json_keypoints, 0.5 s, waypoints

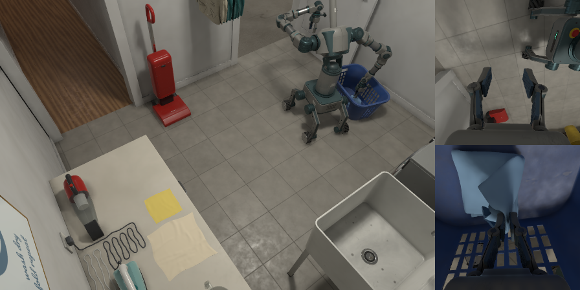R 50 -466 143, 0 11 -99, -99 11 1, 7. L 434 -23 737, -1 -1 -100, -100 0 1, 54. Base. Camera -1664 1550 2310, 57 -19 -80, -31 -95 0
{"right": {"points": [50.1, -478.4, 262.7, 63.5, -467.0, 143.2, 36.8, -464.0, 143.6]}, "left": {"points": [434.4, -22.4, 856.9, 396.3, -23.0, 737.2, 470.7, -23.0, 736.6]}, "base": [0.0, 0.0, 0.000]}

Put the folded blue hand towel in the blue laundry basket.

{"right": {"points": [102.4, -493.3, 223.2, 116.8, -483.9, 103.7, 90.3, -478.1, 104.0]}, "left": {"points": [434.6, -22.2, 856.9, 396.4, -22.8, 737.2, 470.7, -22.9, 736.6]}}
